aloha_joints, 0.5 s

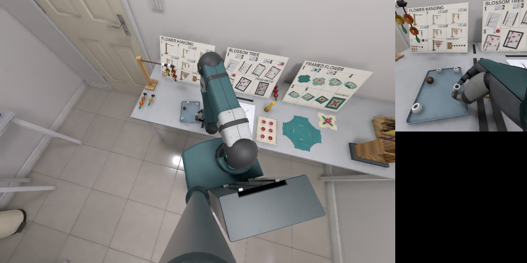R joints -3 74 133 -80 59, 452 57 55, 43 54 -72, 76 -64 -3, 9, tips 15 29 124, 16 62 125, 6 44 67. Torso joints 750. Base. Camera -5 160 915, 35 -8 -93, -22 -97 0
[-0.053, 1.289, 2.322, -1.403, 1.028, 0.09, 0.015, 0.029, 0.124, 0.016, 0.062, 0.125, 0.006, 0.044, 0.067, 0.750, 0.000, 0.000, 0.000]

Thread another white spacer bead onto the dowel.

[-0.078, 1.124, 2.238, -1.273, 1.731, 0.00, 0.016, 0.033, 0.123, 0.016, 0.058, 0.124, 0.006, 0.044, 0.066, 0.750, 0.000, 0.000, 0.000]
